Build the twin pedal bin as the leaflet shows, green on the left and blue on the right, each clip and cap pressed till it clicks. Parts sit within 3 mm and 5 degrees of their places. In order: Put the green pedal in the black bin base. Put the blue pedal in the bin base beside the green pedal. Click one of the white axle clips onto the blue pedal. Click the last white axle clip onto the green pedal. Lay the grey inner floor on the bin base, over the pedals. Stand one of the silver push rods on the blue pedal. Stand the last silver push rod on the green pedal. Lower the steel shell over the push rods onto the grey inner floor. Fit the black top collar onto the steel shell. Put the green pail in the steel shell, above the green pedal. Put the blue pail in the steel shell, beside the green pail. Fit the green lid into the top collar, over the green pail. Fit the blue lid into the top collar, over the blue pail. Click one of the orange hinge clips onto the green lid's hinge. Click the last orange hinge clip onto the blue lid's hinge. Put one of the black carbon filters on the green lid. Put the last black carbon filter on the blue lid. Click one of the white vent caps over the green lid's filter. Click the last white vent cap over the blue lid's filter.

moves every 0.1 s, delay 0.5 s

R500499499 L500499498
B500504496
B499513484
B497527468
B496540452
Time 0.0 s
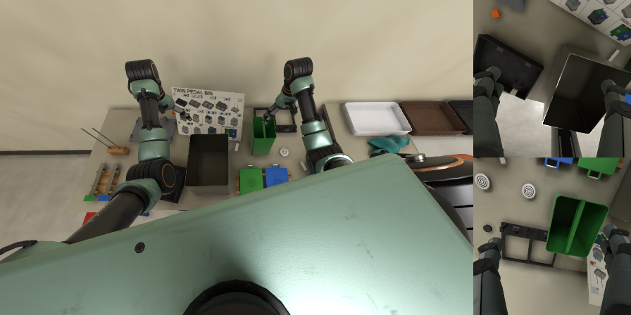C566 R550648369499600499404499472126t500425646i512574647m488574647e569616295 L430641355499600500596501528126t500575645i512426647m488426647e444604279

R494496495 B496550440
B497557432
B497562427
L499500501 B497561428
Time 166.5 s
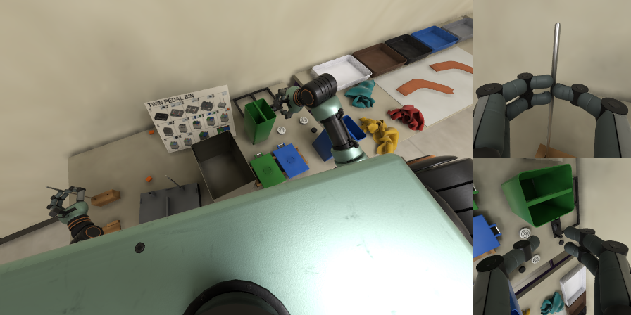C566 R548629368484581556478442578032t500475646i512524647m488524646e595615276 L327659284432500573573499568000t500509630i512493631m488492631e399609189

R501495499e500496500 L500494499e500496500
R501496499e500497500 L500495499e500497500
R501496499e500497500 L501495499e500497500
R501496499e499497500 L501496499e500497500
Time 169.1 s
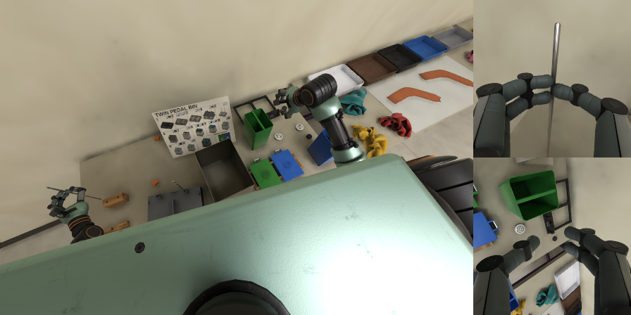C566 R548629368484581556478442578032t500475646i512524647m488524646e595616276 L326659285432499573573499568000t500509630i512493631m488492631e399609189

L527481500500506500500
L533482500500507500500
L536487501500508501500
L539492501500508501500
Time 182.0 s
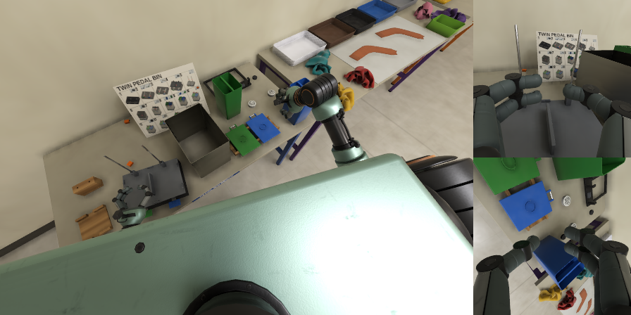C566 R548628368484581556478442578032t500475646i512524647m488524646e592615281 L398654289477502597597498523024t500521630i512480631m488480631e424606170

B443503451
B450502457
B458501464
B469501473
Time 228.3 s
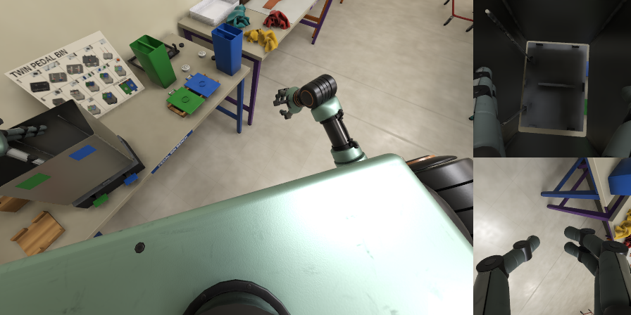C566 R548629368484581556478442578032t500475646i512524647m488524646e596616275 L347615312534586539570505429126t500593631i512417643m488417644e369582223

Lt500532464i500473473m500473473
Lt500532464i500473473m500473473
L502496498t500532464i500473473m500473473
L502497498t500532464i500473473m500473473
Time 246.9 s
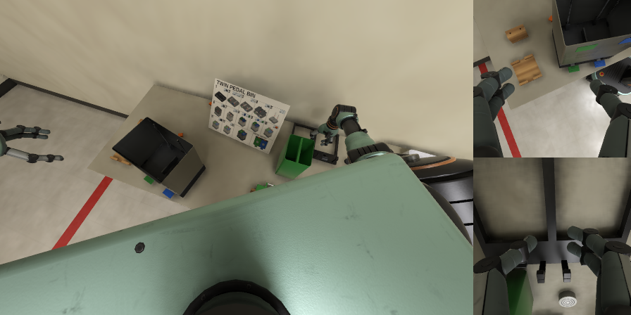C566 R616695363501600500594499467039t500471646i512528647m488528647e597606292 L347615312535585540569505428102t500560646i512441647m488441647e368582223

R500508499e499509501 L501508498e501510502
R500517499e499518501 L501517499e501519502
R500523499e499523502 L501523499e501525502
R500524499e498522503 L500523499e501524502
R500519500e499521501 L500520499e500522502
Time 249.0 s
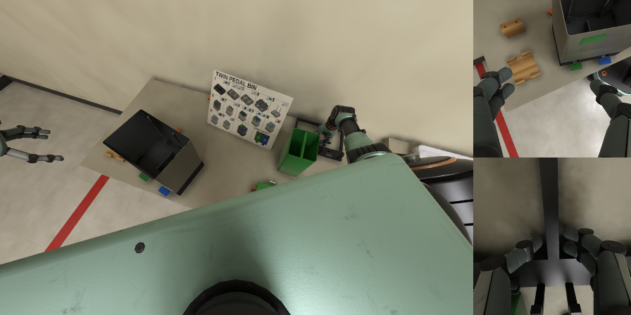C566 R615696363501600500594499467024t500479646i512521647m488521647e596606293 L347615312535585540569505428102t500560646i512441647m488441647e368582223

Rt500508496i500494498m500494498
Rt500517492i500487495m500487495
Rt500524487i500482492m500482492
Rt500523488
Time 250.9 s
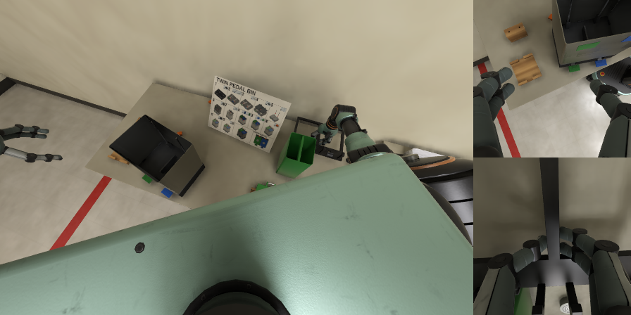C566 R615695363501600500595499467010t500488645i512515646m488515646e597606292 L347614312535585540569505428102t500560646i512441647m488441647e368581223

R500477499e499478502 L500478498e501480502
R501481498e497478504 L500482498e501481502
R501488499e495483505 L500489499e502487502
R500495499 L501495499
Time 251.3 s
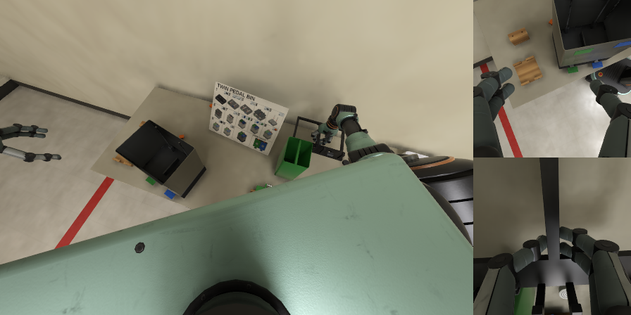C566 R615694363501600500594499467010t500488645i512515646m488515646e597605291 L347613312535585540569505428102t500560646i512441647m488441647e368580223

hold
hold
hold
hold
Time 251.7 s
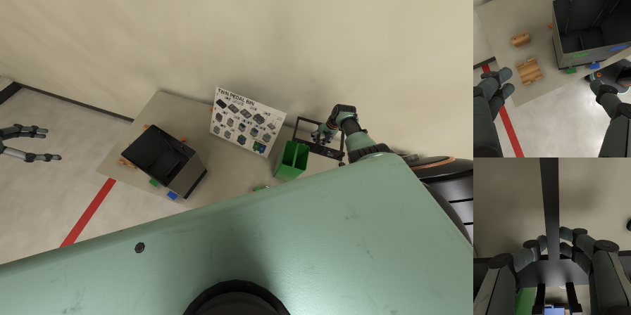C566 R615695363501600500594499467010t500488645i512515646m488515646e597606292 L346614312535585539569505428102t500560646i512441647m488441647e368581223

R500491498
R501483498
R501472498
R500464497
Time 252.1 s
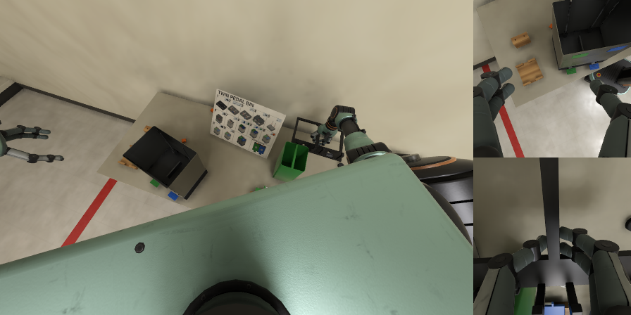C566 R615696363501600500594499467010t500488645i512515646m488515646e596606292 L347615312535585539569505428102t500560646i512441647m488441647e368582223

R499458496
R499455495
R499455495
R500456494
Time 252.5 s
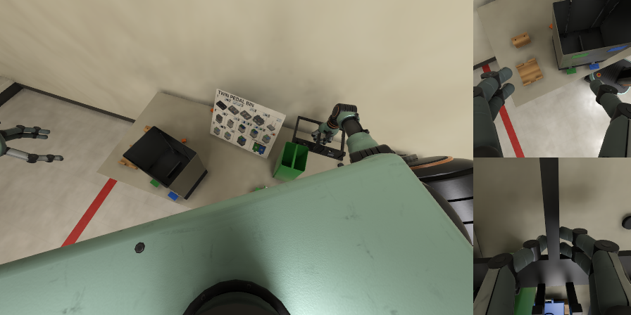C566 R615692362501600500594499467010t500488645i512515646m488515646e598606290 L347615312535585540569505428102t500560646i512441647m488441647e368582223

R499455492
R498457490
R497463489
R497470489
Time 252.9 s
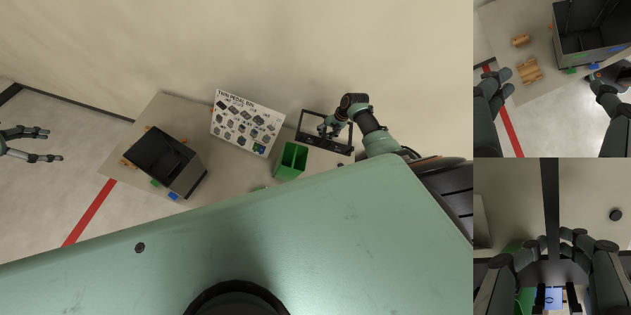C566 R615675361502600501595499467010t500488645i512515646m488515646e608602284 L347615312535585540569505428102t500560646i512441647m488441647e368582223

R498478491
R499485494
R499492497
hold
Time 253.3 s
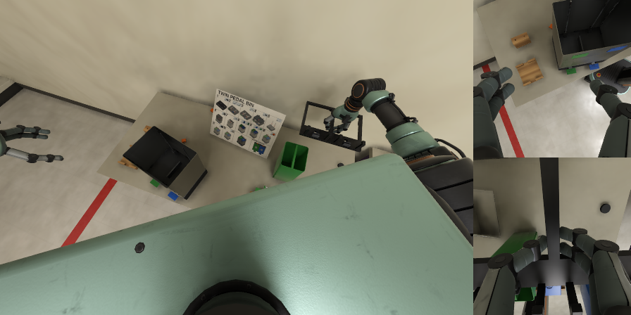C566 R614658358502600501595499467010t500488645i512515646m488515646e619591280 L347615312535585540569505428102t500560646i512441647m488441647e368582223

Rt500522489i500481492m500481492
hold
R501498498
hold
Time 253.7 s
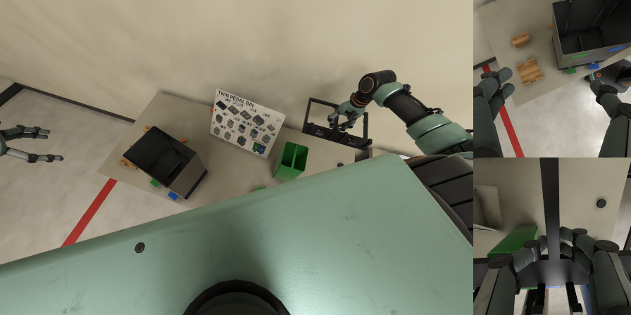C566 R613650356501600500594499467010t500488645i512515646m488515646e626580278 L347615312535585540569505428102t500560646i512441647m488441647e368582223

B499502501
B497509504
B495518508
B492528512
B488537515
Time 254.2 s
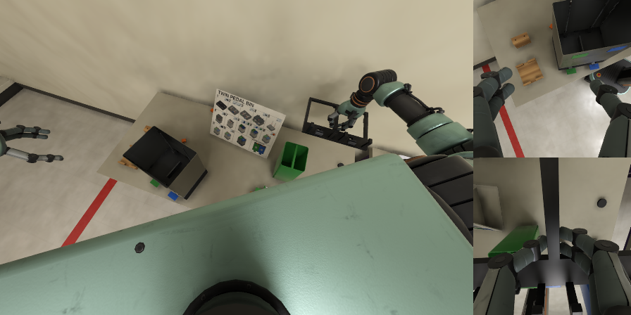C566 R613650356501600500594499467010t500488645i512515646m488515646e626580278 L347615312535585540569505428102t500560646i512441647m488441647e368582223

B485546519
B483552523
B481558526
B480562527
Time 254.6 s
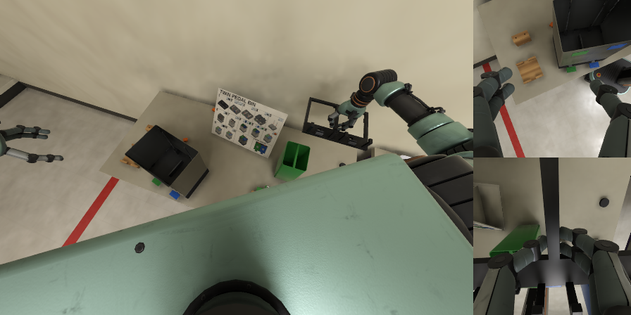C566 R612650355500600500594500467010t500488645i512515646m488515646e622579277 L346614311535585539569505428102t500560646i512441647m488441647e365581220

B478567529
B478567529
B477568530
B478568529
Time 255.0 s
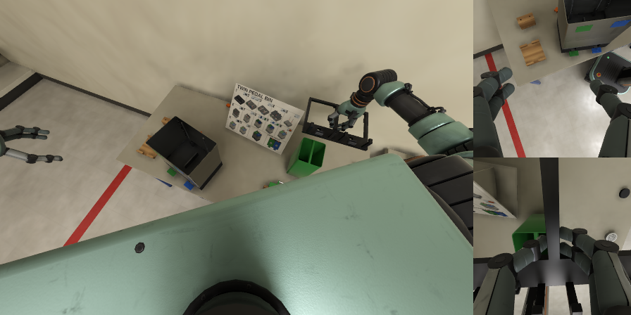C566 R613649355501600500595499467010t500488645i512515646m488515646e623579277 L346615311535585540570505428102t500560646i512441647m488441647e365581220

B479563527
B480561527
B482555525
B485547520
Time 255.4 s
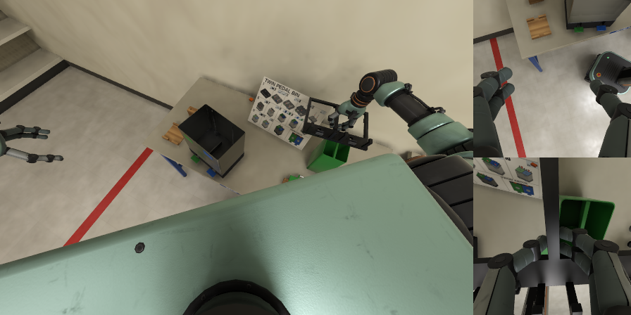C566 R613650355501600500594499467010t500488645i512515646m488515646e626580278 L347615311535585539569505428102t500560646i512441647m488441647e368581223

B487541517
B490533514
B494522510
B496512506
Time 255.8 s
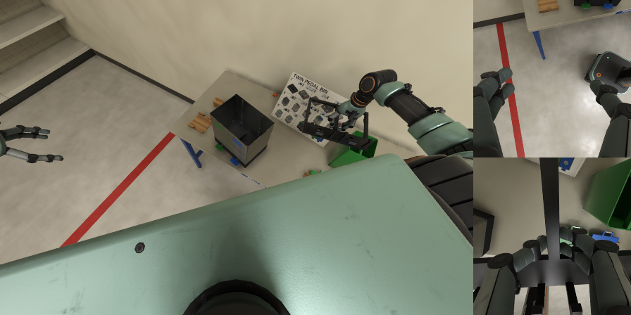C566 R613649356501600500594499467010t500488645i512515646m488515646e624580278 L347615312535585540569505428102t500560646i512441647m488441647e367582221

L504498501
hold
hold
hold
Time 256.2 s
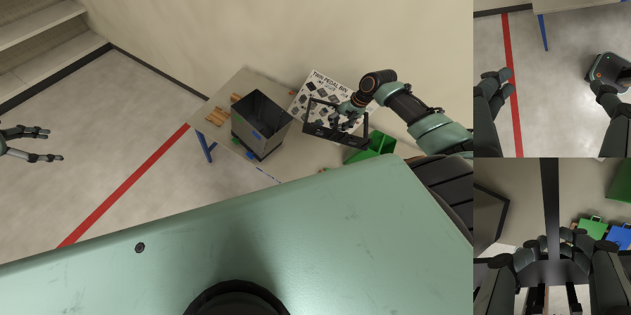C566 R614649356501600500594499467010t500488645i512515646m488515646e627580279 L347615312536585540569505428102t500560646i512441647m488441647e369582224

hold
hold
hold
hold
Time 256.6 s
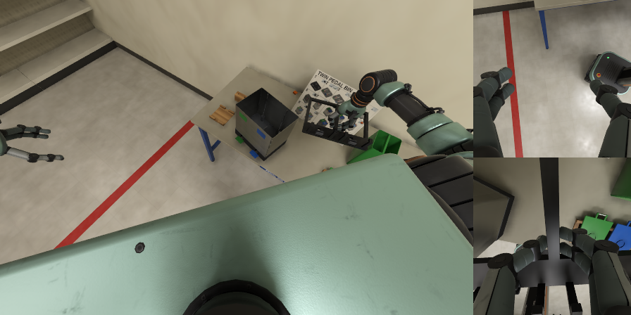C566 R613649356501600500594499467010t500488645i512515646m488515646e626580279 L347615312535585540569505428102t500560646i512441647m488441647e369582224

hold
hold
R498499500500497500500
R494498501500494500500
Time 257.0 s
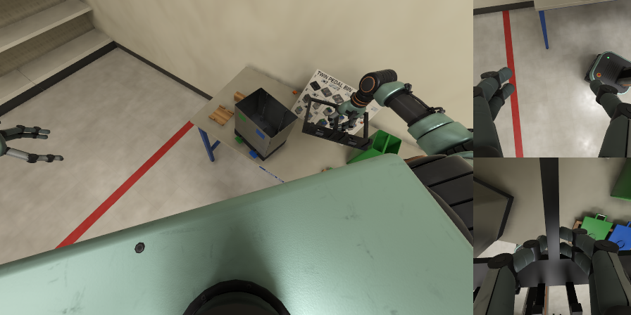C566 R613650356501600500594499467010t500488645i512515646m488515646e626580278 L347615312535585540569505428102t500560646i512441647m488441647e368582223

R490498503500489500500
R487499505500485500500
R486499506500483500500
R486498507500482500500
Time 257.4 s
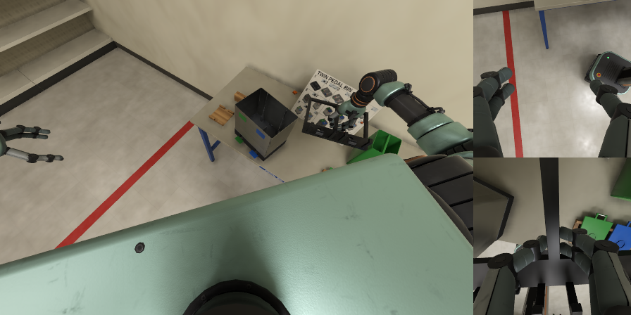C566 R613650356501600500594499467010t500488645i512515646m488515646e626580278 L346615312535585540569505428102t500560646i512441647m488441647e368582223

R486498508500482500500
R486498507500482500500
R486498507500482500500t500521490
R486498506501482500500
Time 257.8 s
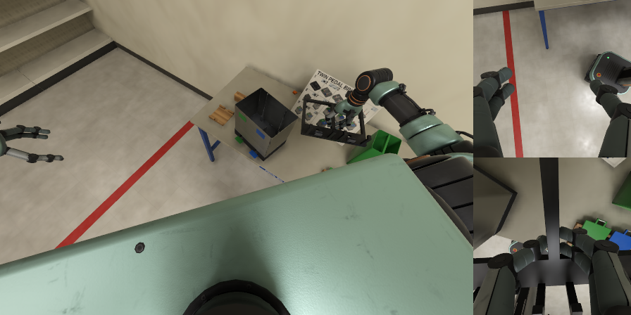C566 R609650358501600500599499484010t500488645i512515646m488515646e621587280 L347615312535585540569505428102t500560646i512441647m488441647e368582223

R485499506501482500500
R485499507500482500500
R485499507500482500500
R485499507500482500500
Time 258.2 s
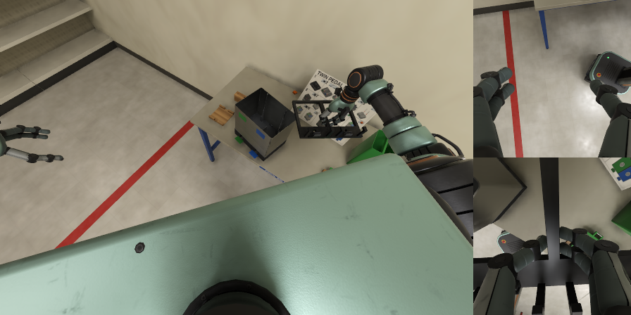C566 R604650361501600500600499507010t500488645i512515646m488515646e617592283 L347615312535585540569505428102t500560646i512441647m488441647e368582223

R485498507500482500500
R485498507500482500500
R485498507500482500500
R485499507501482500500
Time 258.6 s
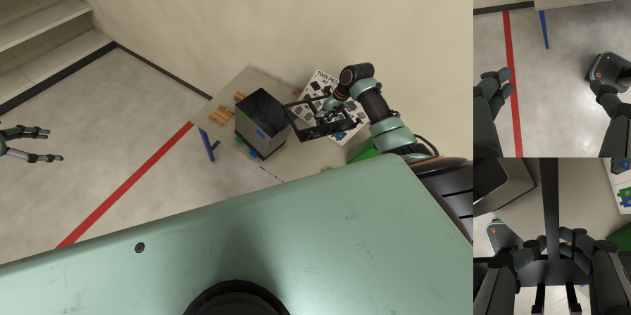C566 R598649364501600501595499532010t500487645i512514646m488514646e611597286 L347615312535585540569505428102t500560646i512441647m488441647e368582223

R485498507501482500500
R485499506500482500500
R485498506500482500500
R486499507500482500500
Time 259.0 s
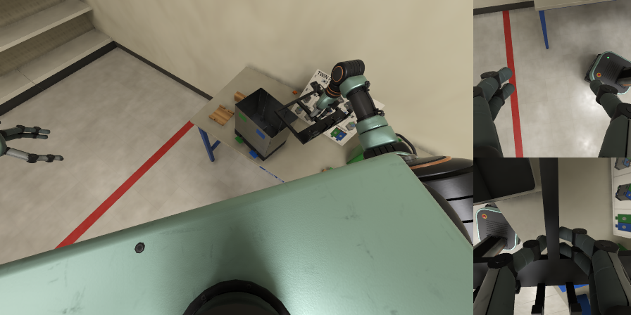C566 R591649368500600501581499559010t500487645i512514646m488514646e602603291 L347615312535585540569505428102t500560646i512441647m488441647e368582223

R486498507501482500500
R486499507501482500500
R485499507500482500500
R485499508500482499500
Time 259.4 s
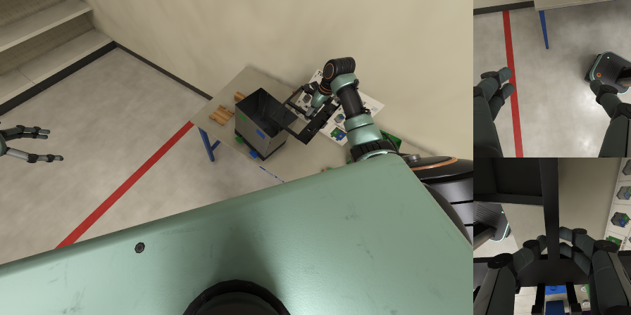C566 R585649371500600501566499576010t500487645i512514646m488514646e597605294 L347615312535585540569505428102t500560646i512441647m488441647e368582223

R485499507500482499500
R485499507500482500500
R486499507500482500500
R486499508501483500500
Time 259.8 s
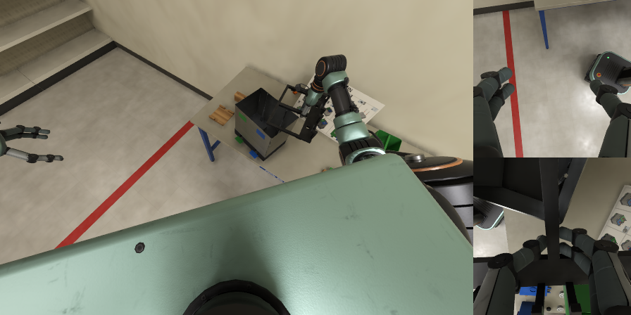C566 R579649375499600502544499590010t500487645i512514646m488514646e591607297 L347615312535585540569505428102t500560646i512441647m488441647e368582223

R485499507501482500500
R485499507500482500500
R485499507500482500500
R484498508500482500500
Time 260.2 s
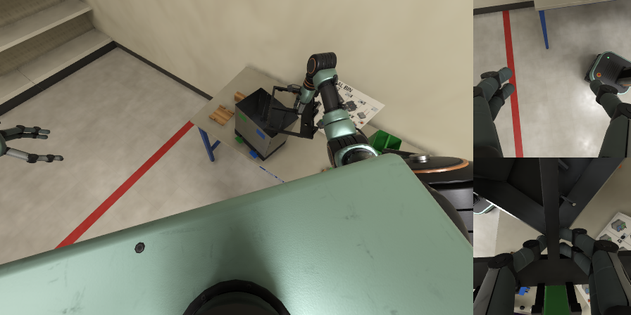C566 R572650379500600501516499599010t500487645i512514646m488514646e581608302 L347615312535585540569505428102t500560646i512441647m488441647e368582223

R485499508500482500500
R485500508501482500500
R484500508501482500500
R483499509500482500500
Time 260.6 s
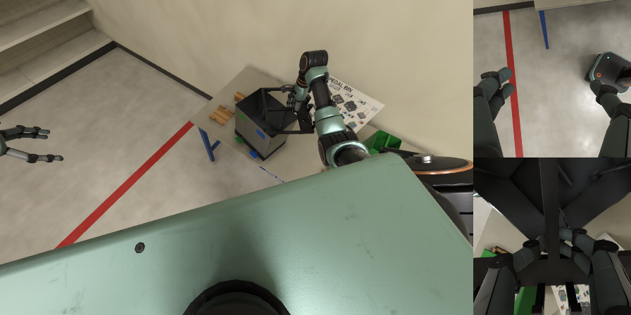C566 R566650382499600501493499600010t500487645i512514646m488514646e576608304 L347615312535585540569505428102t500560646i512441647m488441647e368581223

R481500509500482500500
R481501510500482500500
R481503509500485500500
R482504509501488501500
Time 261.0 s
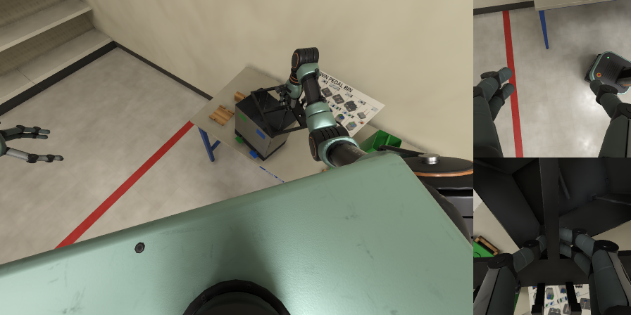C566 R560650386499600501467499594010t500487645i512514646m488514646e570606307 L347615311535585540569505428102t500560646i512441647m488441647e369581223

R487505506501494500500
R491504504
R496503501500500500500
hold
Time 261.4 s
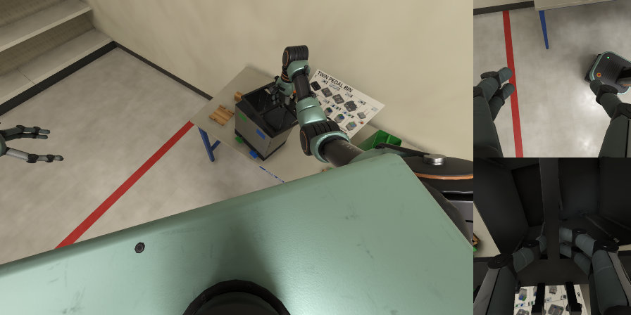C566 R552651390499600501444499583010t500487645i512514646m488514646e562604311 L347615311535585540569505428102t500560646i512441647m488441647e368581223

hold
hold
hold
hold
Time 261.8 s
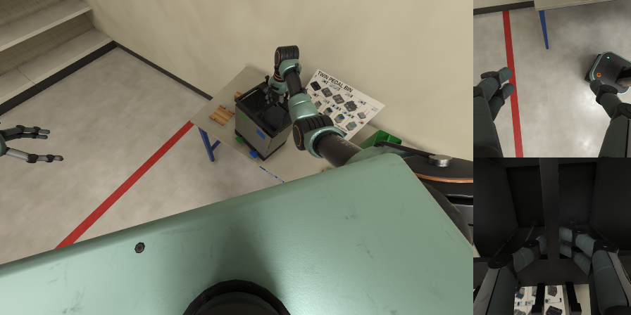C566 R545653394499600501435499576010t500487645i512514646m488514646e557601314 L347615311535585540569505428102t500560646i512441647m488441647e369581223

R502498499
R503498499
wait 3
R501501499
R501503500501500500500
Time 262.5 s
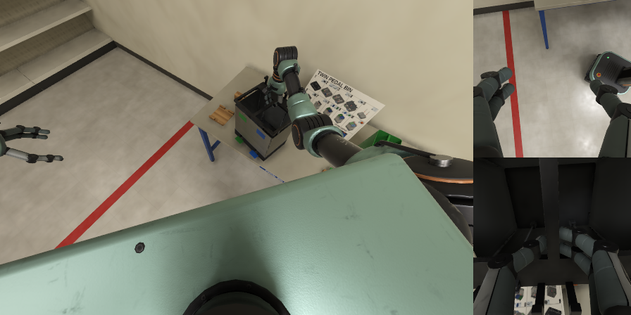C566 R545654394499600501435498576010t500487645i512514646m488514646e557601314 L347615311535585540569505428102t500560646i512441647m488441647e369581223

R501504500
R501504500501500499500
R501503500
R501502500501500499500
hold
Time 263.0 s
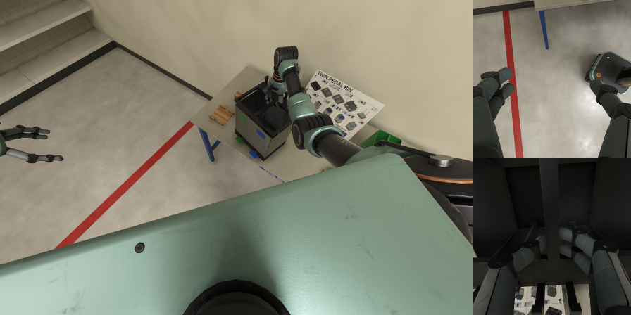C566 R545654394499600501435498576010t500487645i512514646m488514646e557601314 L347615311535585540569505428102t500560646i512441647m488441647e369581223

hold
hold
hold
R501499499
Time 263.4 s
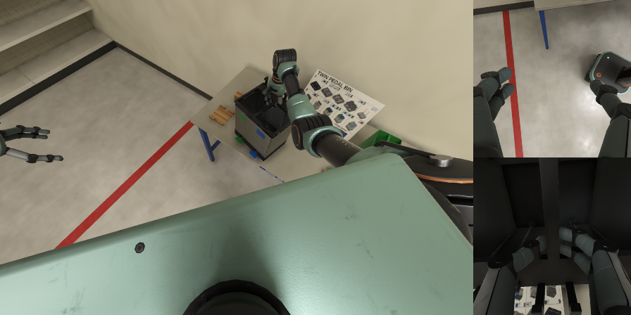C566 R545656395500600502435498576010t500487645i512514646m488514646e556601314 L347615311535585540569505428102t500560646i512441647m488441647e369581223

R501500499 L501500498
R501501499 L501501498
R501502499e500503501 L502503498e501506503
R501502499e500505501 L502503499e501508503
R501503499e500505501 L502503499e501508504
R501502499e499502502 L501502499e501506504
